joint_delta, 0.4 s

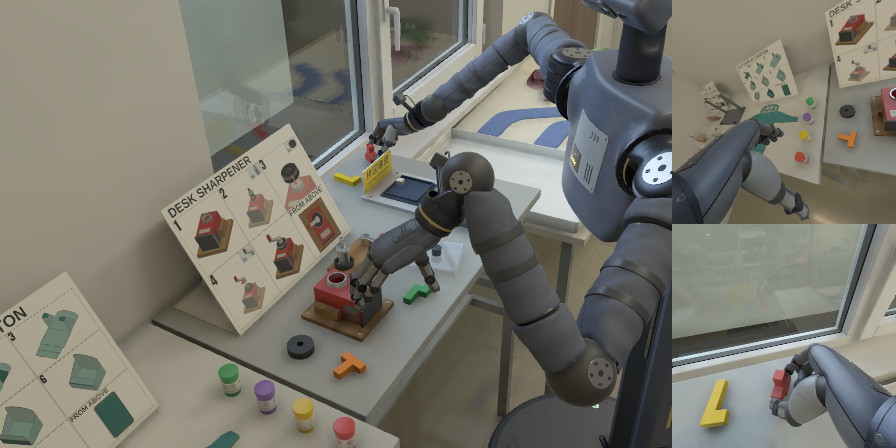R joints 95 98 -132 94 7 -22 149, 450 -636 889, 59 22 -78, 35 -94 1, 17, tips 15 23 124, 15 68 125, 7 43 68, -10 40 60, -21 40 54. L joints 52 40 -19 120 47 -114 36, 513 261 1130, 0 0 -100, -100 0 0, 96, tips 15 12 123, 21 -106 124, 4 -106 125, -13 -107 122, -28 -104 102. Torso joints 733. Base. Camera 615 1111 1832, -2 -83 -55, -99 8 -8

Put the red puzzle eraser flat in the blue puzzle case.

R413461649516779334162486t502519495i503482494m500500497r500501497l500501498
